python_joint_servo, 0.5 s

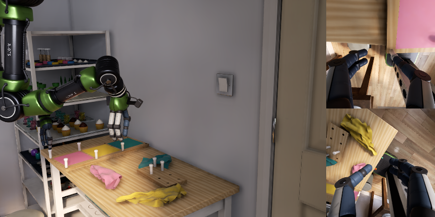R joints 46 -17 131 41 -103 113, 318 -365 1064, 0 0 -100, -82 -57 0, 38, tips 0 -28 145, 12 27 146, -12 27 147. L joints 43 -16 96 -152 109 -133, 271 332 862, 0 0 -100, -4 -100 0, 58, tips 0 38 145, 12 -37 147, -12 -37 146. Torso joints 809. Base. Camera -204 -1303 1383, 59 78 -21, 80 -60 -3
right.servo_j([0.800, -0.289, 2.285, 0.708, -1.792, 1.970])
right.gripper.move(0.038)
right.move_thumb(0.000, -0.028, 0.145)
right.move_index(0.012, 0.027, 0.146)
right.move_middle(-0.012, 0.027, 0.147)
left.servo_j([0.757, -0.275, 1.677, -2.646, 1.903, -2.324])
left.gripper.move(0.058)
left.move_thumb(0.000, 0.038, 0.145)
left.move_index(0.012, -0.037, 0.147)
left.move_middle(-0.012, -0.037, 0.146)
torso.move(0.809)
base.move(0.000, 0.000, 0.000)

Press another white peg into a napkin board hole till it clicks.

right.servo_j([0.798, -0.289, 2.285, 0.707, -1.792, 1.972])
right.move_middle(-0.012, 0.026, 0.147)
left.servo_j([0.761, -0.267, 1.648, -2.651, 1.885, -2.338])
left.gripper.move(0.057)
left.move_thumb(0.000, 0.037, 0.145)
